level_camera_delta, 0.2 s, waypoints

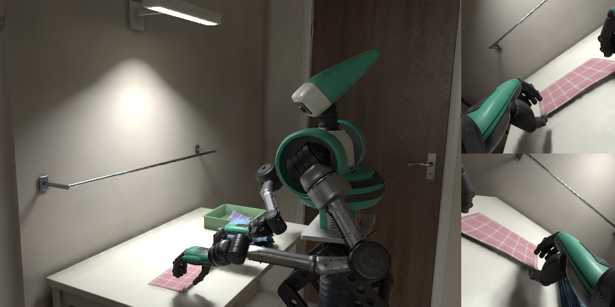R -22 544 1325, -43 89 13, -79 -44 42, 32, tips 15 23 124, 21 70 125, 4 70 125, -12 71 121, -28 72 109. L -113 545 1146, -34 90 27, 79 43 -43, 32, tips 15 -23 125, 21 -70 125, 4 -70 125, -12 -70 122, -28 -73 109. Base. Camera 1414, 0 15 99, 100 -1 0

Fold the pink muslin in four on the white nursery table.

R497496501502496498501t500499500i500500500r500499500l500500500 L500496501497504501500t500501500i500500500m500500500r500500500l500500500 B500500500
